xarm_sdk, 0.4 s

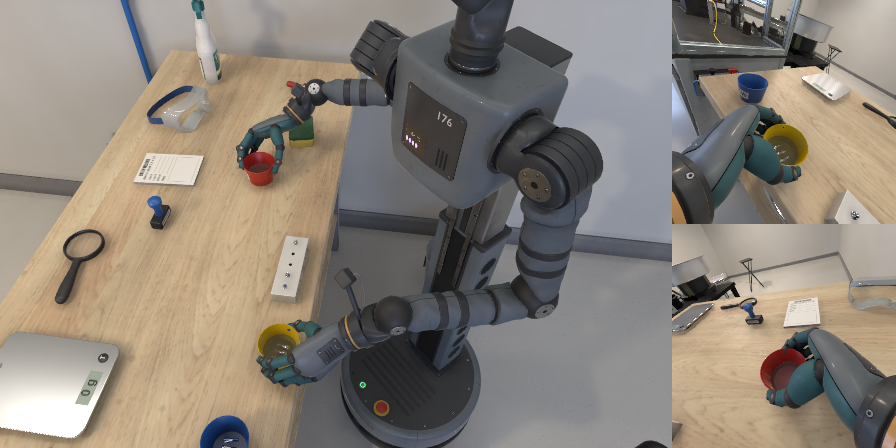R 225 -406 909, 58 49 -65, 65 -76 0, 65, tips 16 8 124, 21 87 125, 4 87 125, -12 83 121, -27 83 109. L 436 9 902, 27 -75 -60, -94 -34 0, 65, tips 15 -7 124, 21 -88 125, 4 -87 125, -13 -83 122, -27 -84 109. Camera 604 402 1718, -39 -52 -76, -80 60 0
right.set_servo_cartesian([224.8, -406.2, 909.4, -179.7, -49.7, 40.0])
right.set_gripper_position(571)
right.move_thumb(15.7, 7.6, 124.2)
right.move_index(20.9, 87.0, 125.3)
right.move_middle(3.8, 87.2, 125.5)
right.move_ring(-11.9, 83.5, 121.1)
right.move_little(-27.4, 83.3, 109.0)
left.set_servo_cartesian([435.6, 9.1, 901.6, -179.8, -52.9, -70.1])
left.set_gripper_position(578)
left.move_thumb(14.9, -7.3, 124.1)
left.move_index(20.6, -88.2, 125.3)
left.move_middle(3.8, -87.0, 125.3)
left.move_ring(-12.6, -83.0, 121.6)
left.move_little(-27.3, -83.9, 109.3)

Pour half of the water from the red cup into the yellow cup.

right.set_servo_cartesian([223.1, -407.1, 901.9, -179.6, -49.6, 39.9])
right.set_gripper_position(439)
right.move_thumb(16.8, 26.5, 123.0)
right.move_index(21.0, 76.5, 125.2)
right.move_middle(3.9, 81.7, 124.3)
right.move_ring(-12.4, 81.0, 121.6)
right.move_little(-27.2, 83.2, 109.0)
left.set_servo_cartesian([435.6, 9.3, 901.7, -179.9, -53.0, -70.0])
left.set_gripper_position(445)
left.move_thumb(15.2, -25.3, 122.5)
left.move_index(21.0, -77.5, 125.2)
left.move_middle(4.1, -82.2, 124.4)
left.move_ring(-12.4, -80.5, 121.5)
